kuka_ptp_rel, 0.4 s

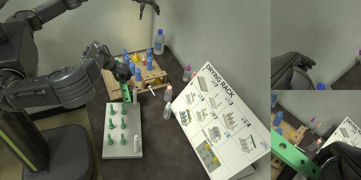R joints 122 33 -120 124 66 -68 101, 484 -84 189, 1 1 -100, 100 -7 0, 25, tips 11 20 104, 19 57 105, 5 57 105, -9 36 47, -18 35 43. L joints 94 43 -78 63 87 -55 19, 712 259 281, 14 -28 -95, -98 8 -17, 81, tips 13 10 103, 18 -89 104, 3 -90 105, -11 -90 102, -24 -88 86. Torso joints 639. Base. Camera 383 -762 875, 15 65 -75, 97 -24 -1

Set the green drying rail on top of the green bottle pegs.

R: PTP_REL {A1 1.82, A2 11.68, A3 -3.76, A4 1.20, A5 -2.23, A6 0.36, A7 -6.26}
R: GRIP(9.8)
L: PTP_REL {A1 0.07, A2 -0.02, A3 0.01, A4 -0.04, A5 0.02, A6 -0.07, A7 -0.02}
